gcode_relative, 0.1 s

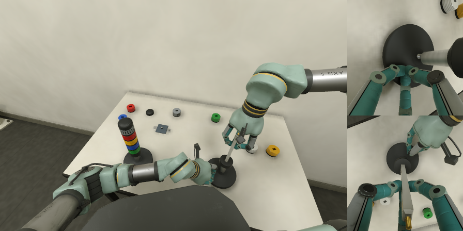R 353 -272 961, -2 7 -100, 95 31 0, 2, tips 0 -12 144, 7 5 144, -6 1 145. L 335 -218 774, 13 -64 -76, 15 -74 65, 0, tips 0 6 146, 4 -2 146, -5 -2 146. Base. Head -10 45. Camera 104 -16 1390, 69 -12 -71, -18 -98 0

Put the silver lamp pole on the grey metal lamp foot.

T1 G91 G1 X-0.7 Y0.2 Z0.1 A-0.2 B-1.0 C0.0 S27.8
T2 G91 G1 X0.0 Y0.0 Z0.0 A0.0 B0.0 C0.0 S50.1
